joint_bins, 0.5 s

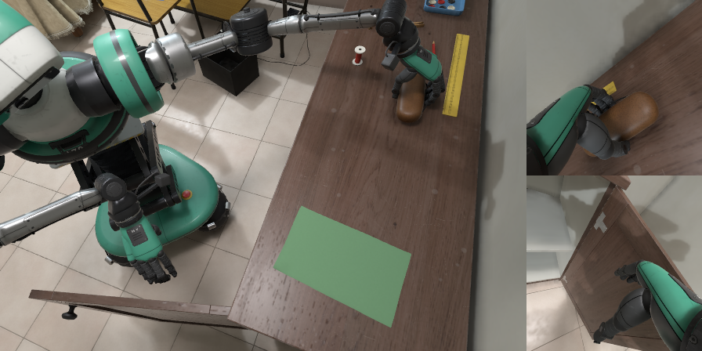R joints 125 8 -106 115 -122 85 -67, 464 91 701, 0 0 -100, 100 0 0, 96, tips 15 -12 123, 21 106 124, 4 106 125, -13 107 122, -28 104 102. L joints -32 81 78 59 71 -69 5, 415 814 822, 0 1 -100, -69 -72 0, 59, tips 16 -8 124, 21 -85 125, 4 -80 125, -13 -80 122, -27 -82 109. Torso joints 63. Camera 780 285 1454, -46 14 -88, 42 90 -8

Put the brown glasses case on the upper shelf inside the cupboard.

128 128 128 128 128 128 128 255 128 128 128 128 128 128 128 128 128 128 128 128 128 128 128 139 132 143 132 119 105 120 118 128 128 128 128 128 128 128 128 128 128 128 128 128 128 128 128
